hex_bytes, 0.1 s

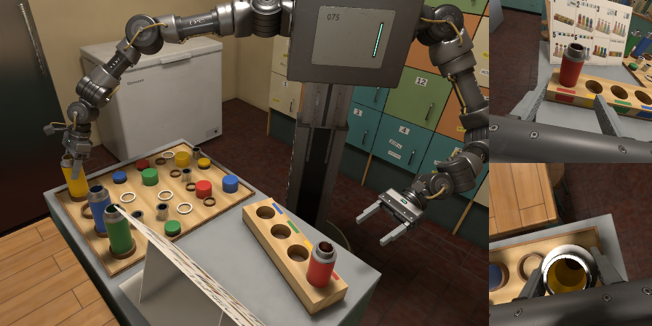R -557 671 892, -31 91 -29, -68 0 74, 60. L 352 619 606, -82 37 -43, -46 0 89, 74. Base. Camera 1550, 2 57 82, 100 -3 0

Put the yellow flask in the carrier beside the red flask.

83F8047738008008008C080080080080080080053C800800800
